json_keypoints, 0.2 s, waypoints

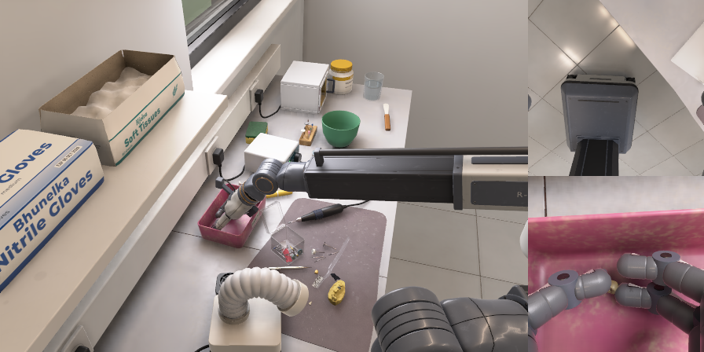R 603 -787 13, 40 -46 -79, -76 -66 0, 3, tips 0 -12 130, 12 9 130, -12 6 130. L 666 -81 248, 0 0 -100, 0 -100 0, 126, tips 0 75 145, 12 -74 147, -12 -74 147. Camera 882 68 856, -35 -71 -61, -89 46 -3
{"right": {"points": [554.4, -731.7, 107.4, 611.1, -780.0, 12.6, 594.0, -794.8, 12.7], "thumb": [0.0, -12.0, 129.7], "index": [11.5, 8.9, 130.0], "middle": [-11.5, 6.4, 130.0]}, "left": {"points": [665.5, -81.2, 368.0, 665.7, -154.0, 247.9, 665.7, -7.9, 248.2], "thumb": [0.0, 75.2, 145.4], "index": [11.5, -74.1, 146.5], "middle": [-11.5, -74.1, 146.5]}}

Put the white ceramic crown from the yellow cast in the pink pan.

{"right": {"points": [554.5, -731.9, 107.0, 610.3, -781.1, 12.3, 595.1, -794.2, 12.3], "thumb": [0.0, -9.9, 128.4], "index": [11.5, 8.6, 129.8], "middle": [-11.5, 4.5, 129.3]}, "left": {"points": [665.6, -81.3, 368.0, 665.8, -154.1, 247.9, 665.8, -8.0, 248.1]}}
